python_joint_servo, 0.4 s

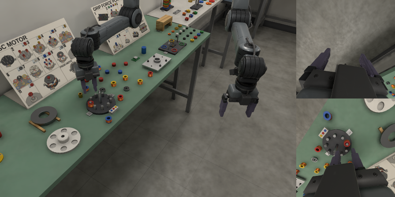R joints 3 -1 33 93 -24 -96 -32, 398 -426 110, 0 0 -100, 39 -92 0, 36. L joints 25 -4 -8 69 1 -94 8, 570 169 146, 0 0 -100, 0 -100 0, 94. Torso joints 611. Base. Camera 1244 -185 788, -76 2 -65, 0 100 3
right.servo_j([0.047, -0.013, 0.574, 1.629, -0.414, -1.668, -0.560])
right.gripper.move(0.036)
left.servo_j([0.438, -0.062, -0.134, 1.197, 0.011, -1.639, 0.137])
left.gripper.move(0.094)
torso.move(0.611)
base.move(0.000, 0.000, 0.000)

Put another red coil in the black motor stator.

right.servo_j([0.012, -0.032, 0.540, 1.673, -0.354, -1.672, -0.460])
right.gripper.move(0.042)
